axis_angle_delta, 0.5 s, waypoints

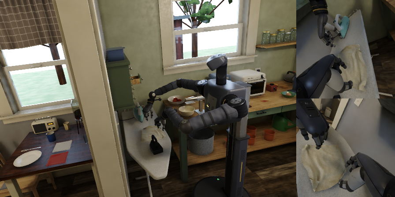R 528 -390 991, -3 7 -100, 79 61 2, 28, tips 15 17 124, 15 77 125, 7 44 74, -10 40 66, -21 39 59. L 465 -225 964, 11 6 -99, -48 88 0, 28, tips 15 -17 124, 15 -76 126, 6 -44 74, -10 -40 66, -22 -39 59. Camera 763 1162 1794, -14 -92 -36, -98 19 -10

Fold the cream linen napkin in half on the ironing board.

right position: 0.0 -0.2 -4.2; rotation: 0.45 0.25 -0.86 18.8; gripper: 2.9; thumb: 0.0 -0.1 0.0; index: 0.0 0.0 0.0; middle: 0.0 0.0 0.0; ring: 0.0 0.0 0.0; little: 0.0 0.0 0.0
left position: 3.7 1.6 -1.2; rotation: 0.00 0.01 1.00 28.1; gripper: 2.7; thumb: 0.0 0.0 0.0; index: 0.0 -0.1 0.0; middle: 0.0 0.0 0.0; ring: 0.0 0.0 0.0; little: 0.0 0.0 0.0
